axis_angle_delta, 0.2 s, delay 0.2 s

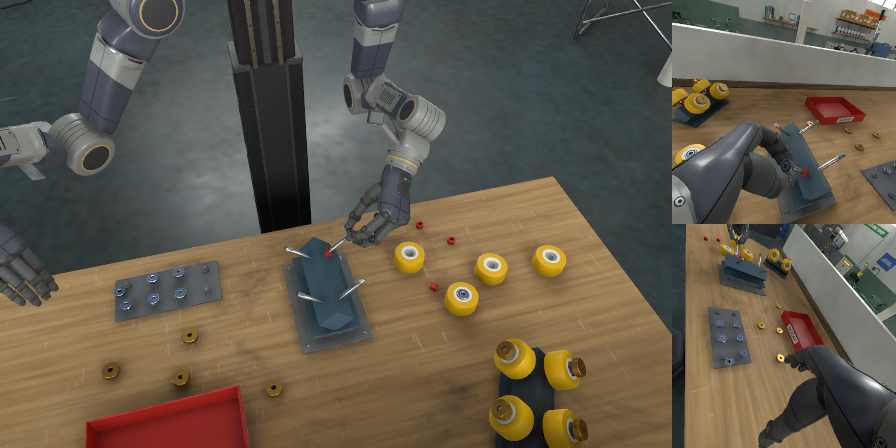R 389 -492 153, 0 1 -100, 71 70 0, 96, tips 15 -12 123, 21 106 124, 4 106 125, -13 107 122, -28 104 102. L 423 64 131, 1 -71 -70, -100 -1 -1, 14, tips 15 -32 125, 24 -61 125, 5 -61 125, -10 -43 56, -22 -42 50. Base. Camera 1010 -122 870, -63 16 -76, 25 97 0

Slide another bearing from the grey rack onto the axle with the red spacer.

right position: 0.0 0.0 0.0
left position: 0.1 -0.3 -0.1; gripper: 0.0; thumb: 0.0 -1.2 -0.3; index: -0.1 0.5 -0.2; middle: 0.0 0.7 -0.3; ring: 0.0 0.0 0.1; little: 0.0 0.0 0.0
base: 0.0 0.0 0.0
